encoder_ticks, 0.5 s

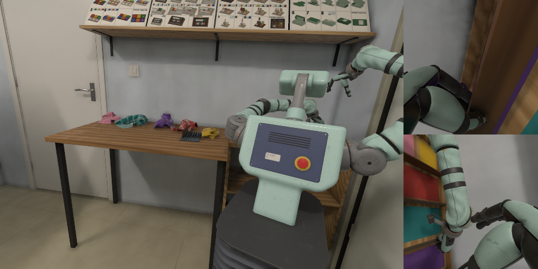R joints 26 138 53 106 147 -77 21, 456 -154 1134, 46 -16 -87, 57 81 15, 81, tips 13 -10 103, 18 89 104, 3 90 105. L joints 130 26 -84 57 96 -59 5, 741 -99 889, 51 21 -83, -38 93 0, 1, tips 13 -31 105, 19 -43 106, 3 -46 105. Torso joints 53. Base. Camera -697 -42 1158, 85 45 -27, 48 -88 6
2346,3615,2655,3256,3719,1171,2288,81,13,-10,103,18,89,104,3,90,105,3523,2343,1090,2702,3142,1381,2102,1,13,-31,105,19,-43,106,3,-46,105,53,0,0,2048

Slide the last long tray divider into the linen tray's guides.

2346,3615,2655,3256,3719,1171,2288,81,13,-10,103,18,89,104,3,89,105,3520,2342,1090,2701,3134,1390,2104,0,16,-46,99,17,-32,101,3,-42,103,53,0,0,2048
